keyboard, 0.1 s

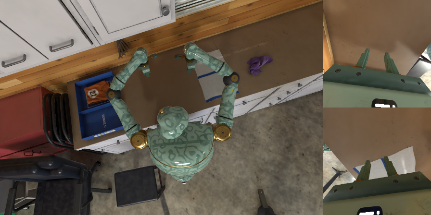R 76 1043 633, -2 100 3, -11 -3 99, 39. L -219 1039 616, -2 100 1, 29 1 -96, 43. Base. Camera 1246, -10 94 32, 99 11 0

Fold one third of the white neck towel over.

R> d1 r2 w4 L> d12 w3 e3 x3
